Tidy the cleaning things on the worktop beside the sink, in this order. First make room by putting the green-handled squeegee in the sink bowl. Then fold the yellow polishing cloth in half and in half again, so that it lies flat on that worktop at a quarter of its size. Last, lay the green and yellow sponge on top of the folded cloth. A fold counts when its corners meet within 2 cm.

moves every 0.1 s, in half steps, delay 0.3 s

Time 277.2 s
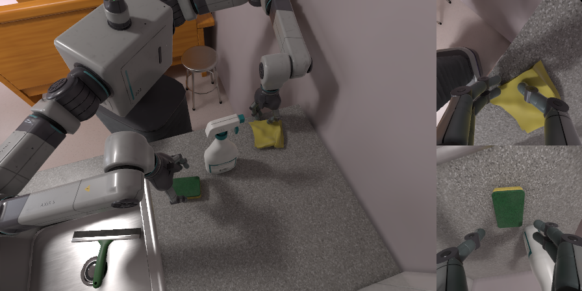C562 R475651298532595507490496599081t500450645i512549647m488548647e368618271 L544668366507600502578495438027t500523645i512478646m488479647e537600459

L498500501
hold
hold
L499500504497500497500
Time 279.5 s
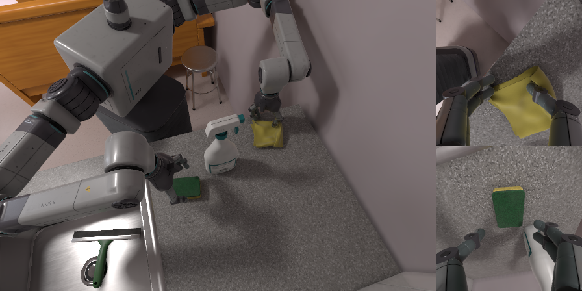C562 R475651298532595507490496599081t500450645i512549647m488548647e368618271 L545669365509600502582494443056t500540645i512467647m488465646e537600458

L504502501500496500500t500483498i500511498m500515499
hold
L501494502t500491499i500507499m500510500
L499484504i500504500
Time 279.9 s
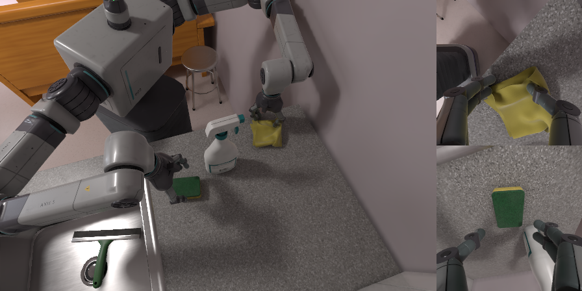C562 R475651298532595507490496599081t500450645i512549647m488548647e368618271 L546669365508600504584495446045t500533645i512473646m488468645e537600457

L499474506t500499501
L497470505i500502501
L493468504t500508502i500490502m500491502
L491470502t500511501i500487501m500488501
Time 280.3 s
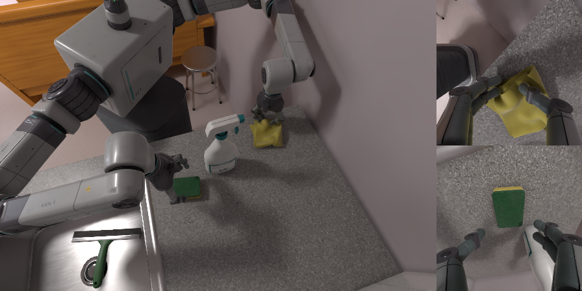C562 R475651298532595507490496599081t500450645i512549647m488548647e368618271 L547667365508600504585495447029t500524644i512479645m488477645e536599457

L493478503i500488501
Lt500505500
Lm500498500
hold
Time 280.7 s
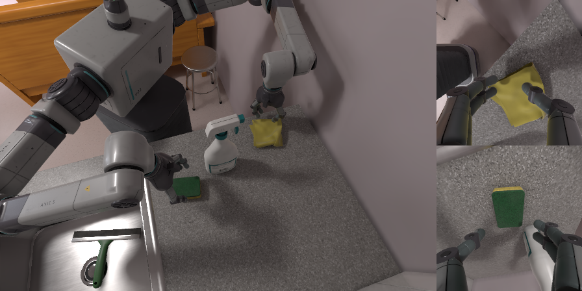C562 R475651298532595507490496599081t500450645i512549647m488548647e368618271 L545662365509600503585495447048t500533645i512469647m488468647e536597457

L499498504500498500500t500497500i500503500m500503500
L497498503500492500500t500492500i500505500m500508500
L494498501500482500500t500490500i500505500m500511500
L492498500498472500500t500495500i500505500m500505500
L490498500498464501500t500496500i500506500m500505500
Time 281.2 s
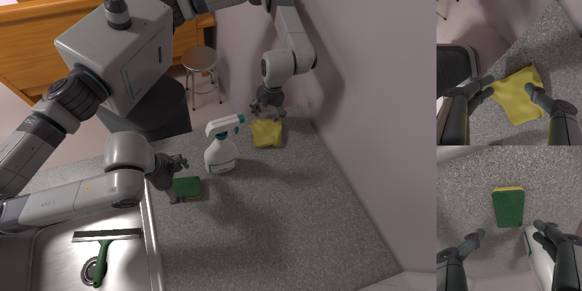C562 R475651298532595507490496599081t500450645i512549647m488548647e368618271 L545662365508600504585495448049t500533645i512468647m488467647e536597457

L487498501500460502500t500498500
L487498501500458502500t500496499i500502499m500503499
L487498501500460500500t500499500i500502500m500501500
L487498501500460500500e496494491
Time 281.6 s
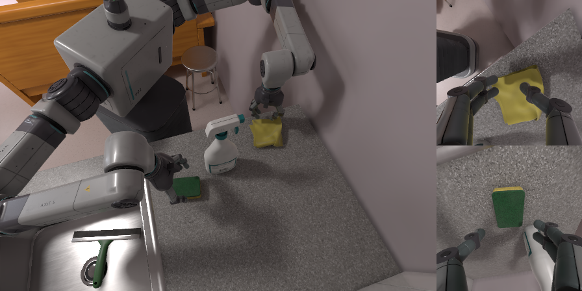C562 R475651298532595507490496599081t500450645i512549647m488548647e368618271 L544662365507600504594495467034t500526645i512474647m488475647e536597457

L488498499500460502500e497496487
L488498499498460501500e498498489
L488502499498460501500e499502494
L488500499500460500500
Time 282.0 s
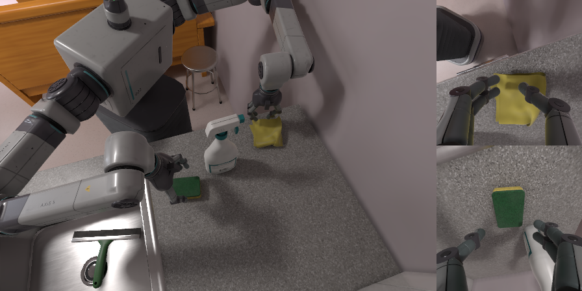C562 R475651298532595507490496599081t500450645i512549647m488548647e368618271 L541662365505600507600495495030t500524645i512476647m488477646e535596455

L487500501500460500500
L487504501500460502500
L489502502498460501500
L489502502500460502500
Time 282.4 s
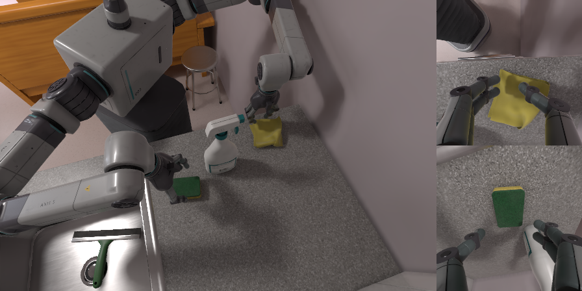C562 R475651298532595507490496599081t500450645i512549647m488548647e368618271 L539663364502600507596496527030t500524645i512477647m488477647e535595454

L487500501500460500500
L487502501500462500500
L489508502498472500500
L493514503498482501500
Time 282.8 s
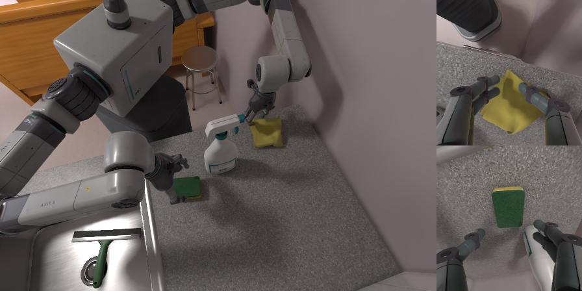C562 R475651298532595507490496599081t500450645i512549647m488548647e368618271 L536664363499600507584497554030t500524645i512477647m488477647e534595453

L498512501500490502500
hold
hold
hold
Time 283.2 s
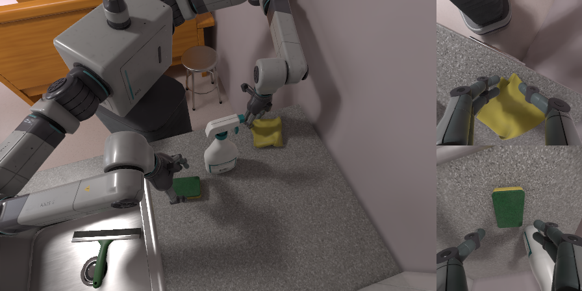C562 R475651298532595507490496599081t500450645i512549647m488548647e368618271 L535666363498600506575498566030t500524645i512477647m488477647e535596453

L499502504500498498500
L500508502
L500510502500498498500
L500510502500498498500
L500508502
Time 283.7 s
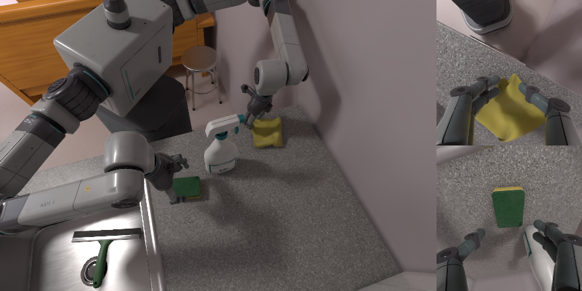C562 R475651298532595507490496599081t500450645i512549647m488548647e368618271 L535667363498600507574497567030t500524645i512477647m488477647e535596453

L500504502498498500500
L500500502
hold
hold
